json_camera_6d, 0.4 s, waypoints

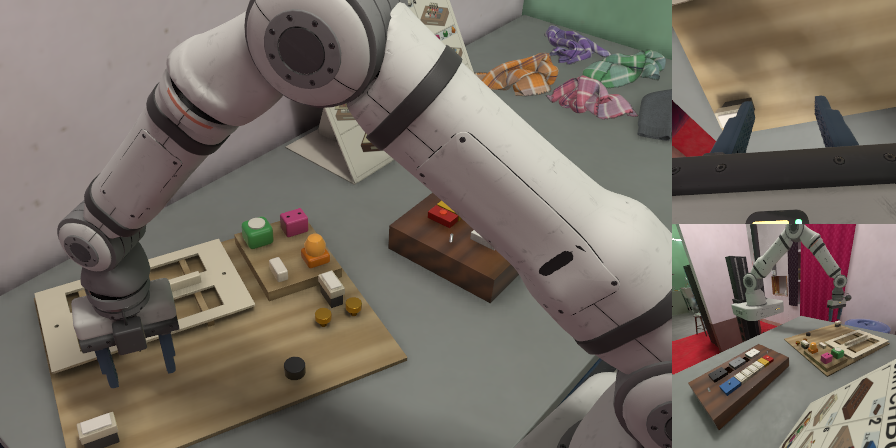R -243 180 897, 1 78 63, 94 -21 25, 59. Base. Camera 788, -1 -78 -62
{"arm": {"position": [-0.243, 0.180, 0.897], "rotation": [-0.327, -0.588, 0.739, 0.945, -0.214, 0.248], "gripper": 0.059}, "base": [0.000, 0.000, 0.000]}

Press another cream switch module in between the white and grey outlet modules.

{"arm": {"position": [-0.293, 0.221, 0.873], "rotation": [-0.417, -0.564, 0.713, 0.909, -0.271, 0.317], "gripper": 0.059}, "base": [0.000, 0.000, 0.000]}
